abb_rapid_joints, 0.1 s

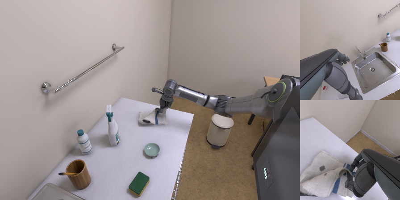R joints 16 44 88 28 -92 83, 598 -588 57, 10 35 -93, 21 -92 -32, 0, tips 20 42 128, 23 60 129, 7 53 75, -12 51 66, -26 50 61. L joints 23 135 124 119 -54 37, 444 405 612, 0 0 -100, -100 0 0, 114, tips 18 13 147, 25 -124 148, 5 -124 149, -15 -125 145, -33 -123 122. Torso joints 918. Camera 334 266 822, 30 -75 -59, -93 -37 -1
T_ROB_R: MoveAbsJ [15.5,44.1,88.0,27.6,-91.7,82.7], vmax, fine, tool0;
T_ROB_R: g_MoveTo 0.0;
T_ROB_R: Set_thumb [20.5,42.4,128.1];
T_ROB_R: Set_index [22.9,60.3,128.6];
T_ROB_R: Set_middle [7.3,53.2,74.8];
T_ROB_R: Set_ring [-11.9,51.5,66.4];
T_ROB_R: Set_little [-26.2,49.6,60.6];
T_ROB_L: MoveAbsJ [22.6,135.4,123.9,118.8,-54.5,37.1], vmax, fine, tool0;
T_ROB_L: g_MoveTo 114.2;
T_ROB_L: Set_thumb [17.9,12.6,147.0];
T_ROB_L: Set_index [25.1,-124.1,148.4];
T_ROB_L: Set_middle [4.8,-124.5,149.1];
T_ROB_L: Set_ring [-14.9,-125.1,144.7];
T_ROB_L: Set_little [-33.4,-123.0,122.4];
Set_torso [918.0];

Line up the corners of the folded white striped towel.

T_ROB_R: MoveAbsJ [15.5,44.2,87.4,27.6,-91.1,82.6], vmax, fine, tool0;
T_ROB_R: Set_thumb [21.4,52.0,123.3];
T_ROB_R: Set_index [23.8,52.5,124.4];
T_ROB_R: Set_middle [7.2,53.3,74.9];
T_ROB_R: Set_ring [-12.4,51.0,66.9];
T_ROB_R: Set_little [-25.4,48.7,61.3];
